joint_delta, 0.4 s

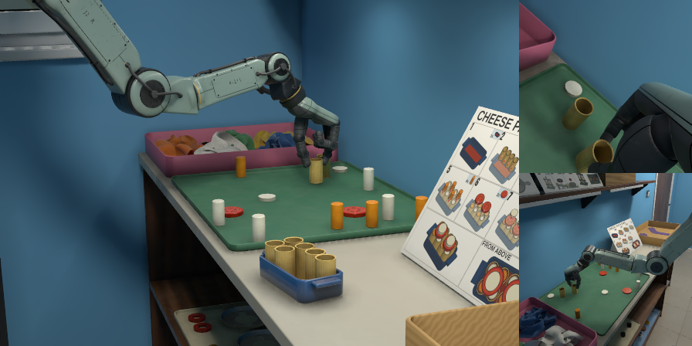R joints 7 29 71 -9 -64 15, 773 -90 67, 0 0 -100, 94 -34 0, 15, tips 20 32 149, 21 79 150, 8 53 82, -13 49 73. Torso joints 755. Base. Camera -686 -1455 501, 66 71 -23, 73 -68 -2

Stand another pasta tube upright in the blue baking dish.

R500509563505429488486t501510498i502490497m500500494r500501497
